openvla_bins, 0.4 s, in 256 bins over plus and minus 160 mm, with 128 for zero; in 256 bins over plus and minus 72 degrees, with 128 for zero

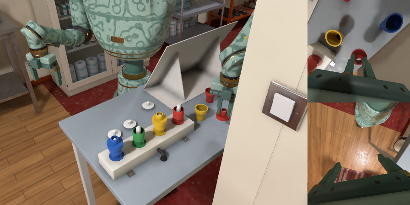R -450 -95 1125, 1 80 60, 94 21 -28, 110. L 249 31 941, 1 81 59, 93 22 -31, 23. Base. Camera 675, -1 -80 -60

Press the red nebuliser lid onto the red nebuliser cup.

128 128 128 128 128 128 255 68 96 104 128 128 128 28 128 128 128
